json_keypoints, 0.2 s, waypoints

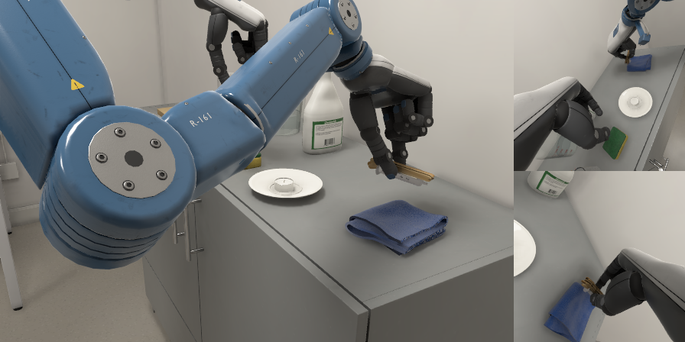R 714 -387 108, 12 -34 -93, 95 30 1, 1, tips 22 50 176, 23 79 178, 9 64 89, -14 61 80, -31 60 72. L 584 -50 208, 1 0 -100, -85 52 0, 18, tips 21 -39 177, 22 -93 178, 9 -62 106, -14 -57 94, -30 -55 84. Camera 133 -970 412, 44 82 -37, 88 -47 0
{"right": {"points": [700.3, -346.0, 219.8, 704.4, -390.5, 107.9, 724.4, -384.2, 108.1], "thumb": [22.1, 49.5, 176.1], "index": [23.0, 79.4, 178.0], "middle": [9.4, 64.3, 89.0], "ring": [-14.2, 61.0, 79.6], "little": [-31.4, 59.7, 72.1]}, "left": {"points": [583.4, -50.4, 328.5, 567.8, -40.3, 208.4, 600.2, -59.9, 208.5], "thumb": [21.1, -38.7, 176.6], "index": [21.5, -93.4, 178.1], "middle": [9.2, -62.3, 105.7], "ring": [-13.8, -56.6, 93.8], "little": [-30.1, -55.1, 84.4]}}

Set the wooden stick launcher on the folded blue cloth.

{"right": {"points": [693.6, -365.6, 218.5, 689.4, -411.5, 107.3, 709.2, -408.9, 107.3], "thumb": [23.5, 59.5, 173.1], "index": [24.2, 70.1, 175.0], "middle": [9.4, 64.2, 88.8], "ring": [-14.6, 60.8, 79.6], "little": [-30.9, 59.6, 72.0]}, "left": {"points": [583.4, -50.5, 328.4, 567.9, -40.3, 208.3, 600.3, -60.0, 208.5], "thumb": [21.2, -38.6, 176.6], "index": [21.0, -93.9, 178.2], "middle": [9.1, -62.1, 105.6], "little": [-30.6, -55.4, 84.4]}}
